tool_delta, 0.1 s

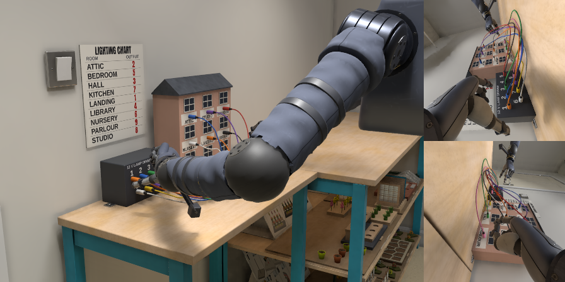R 124 353 1552, -78 50 36, -53 -24 -81, 0, tips 32 78 94, 29 110 121, 6 40 64, -10 38 59, -22 37 55. L -160 317 1108, -72 36 59, -51 30 -80, 67, tips 16 8 124, 16 -106 124, 6 -43 74, -10 -40 65, -21 -38 58. Base. Camera 1199, 0 21 98, 100 1 0

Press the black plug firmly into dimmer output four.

R500500500t500498501i500500500m500500500r500499500l500500501 L500500500500500500505t499504499i500500500m500500501r500499502l500500500 B500500500
